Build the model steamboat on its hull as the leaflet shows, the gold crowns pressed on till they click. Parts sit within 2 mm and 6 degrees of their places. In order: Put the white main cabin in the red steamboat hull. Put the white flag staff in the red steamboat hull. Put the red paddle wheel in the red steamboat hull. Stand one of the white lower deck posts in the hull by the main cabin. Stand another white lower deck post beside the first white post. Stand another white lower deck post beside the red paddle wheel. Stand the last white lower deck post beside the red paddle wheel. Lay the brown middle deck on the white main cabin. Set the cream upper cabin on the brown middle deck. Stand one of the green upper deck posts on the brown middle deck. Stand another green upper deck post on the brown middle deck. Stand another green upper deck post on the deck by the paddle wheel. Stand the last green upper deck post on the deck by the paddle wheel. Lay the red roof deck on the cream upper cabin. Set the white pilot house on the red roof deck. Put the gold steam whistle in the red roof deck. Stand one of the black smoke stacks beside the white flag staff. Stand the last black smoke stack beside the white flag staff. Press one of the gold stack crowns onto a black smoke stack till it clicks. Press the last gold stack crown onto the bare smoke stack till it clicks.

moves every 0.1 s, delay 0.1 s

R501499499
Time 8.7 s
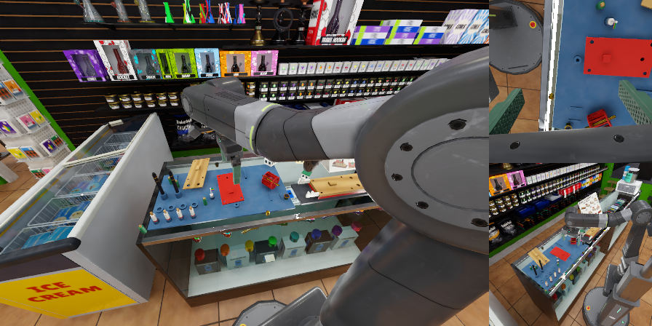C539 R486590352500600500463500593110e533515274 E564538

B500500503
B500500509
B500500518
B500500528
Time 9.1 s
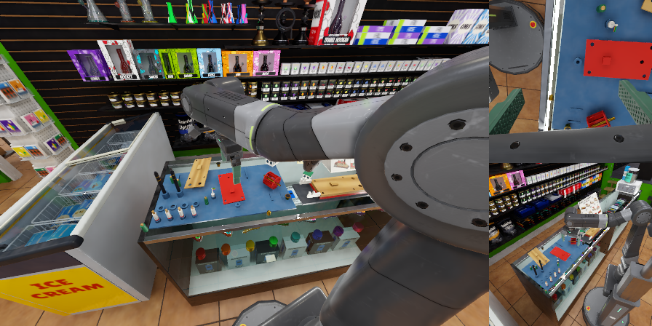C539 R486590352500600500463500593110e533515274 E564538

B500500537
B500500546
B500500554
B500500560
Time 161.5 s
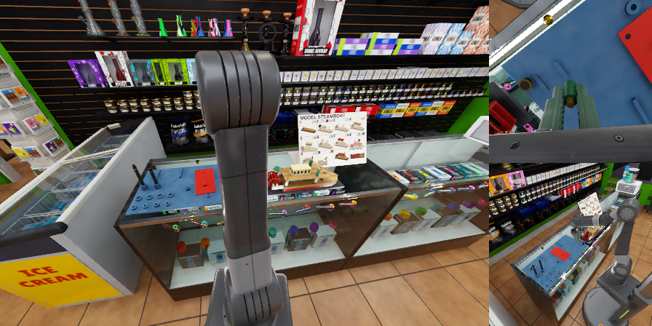C536 R491618394500600500407500536013e494516312 E504536

R555494517
R555494518
R555494518
R554494517
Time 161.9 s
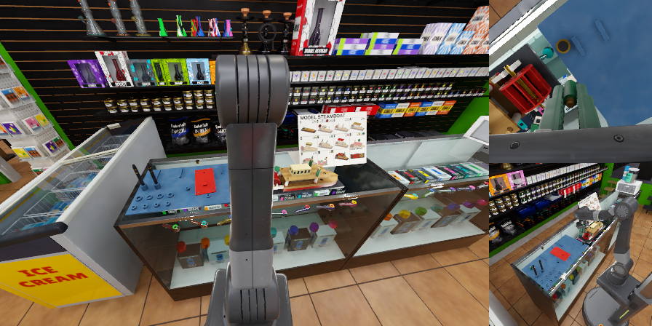C536 R514616402500600501407500536013e500517317 E504536

R554494517
R552495516
R545498514
R535502511
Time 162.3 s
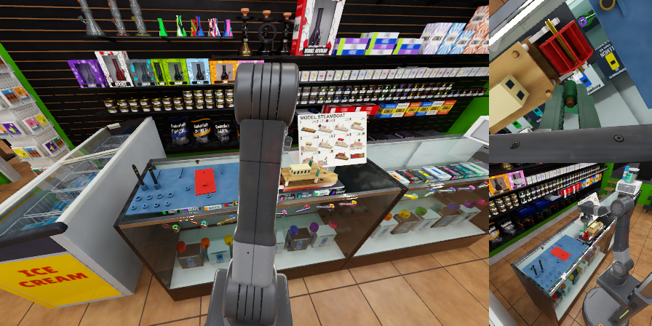C536 R536614408500600501407500536013e506520326 E504536

R521508506
R510512502
hold
R500502499
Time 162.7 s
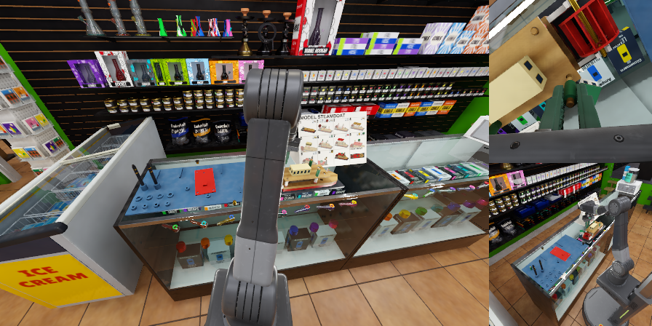C536 R545618411501600501407500536013e511523332 E504536

hold
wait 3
R498500499
hold
hold
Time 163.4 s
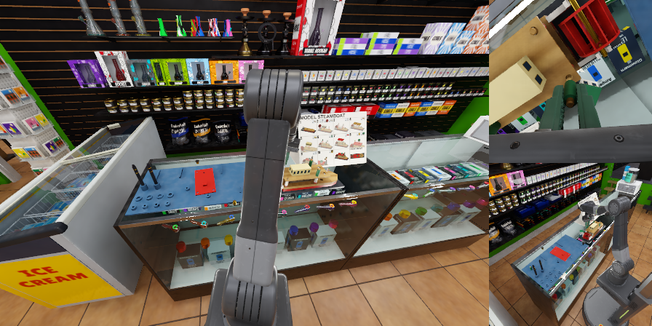C536 R544618411501600501407500536013e511523332 E504536

R499499498
hold
hold
R500502498
R500505496
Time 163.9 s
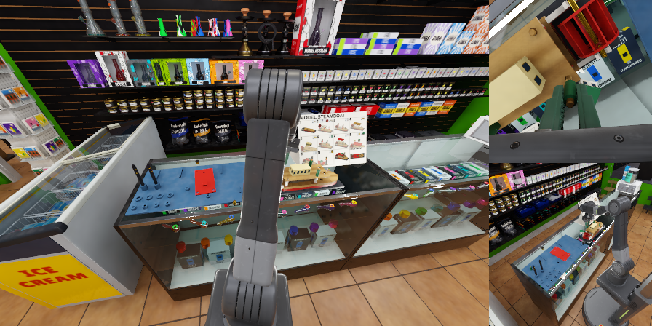C536 R544618411501600501407500536013e510523332 E504536

R500506497
R500505498
R500506499
R499507499
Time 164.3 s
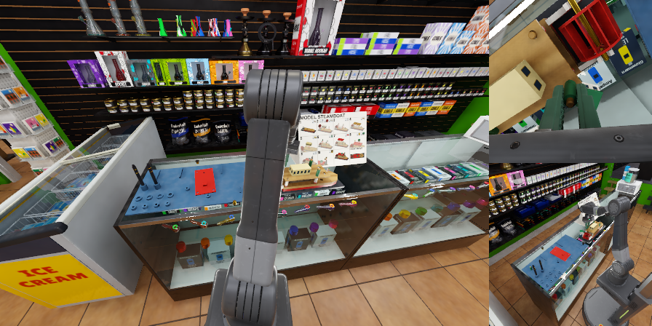C536 R544621410501600501407500536013e511523332 E504536

hold
hold
hold
R499504499
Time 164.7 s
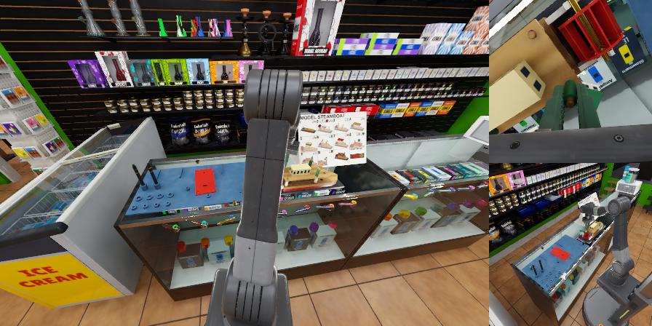C536 R544621411501600502407500536013e511523333 E504536

R499502499
R500501499
R500499498
hold
R499499499
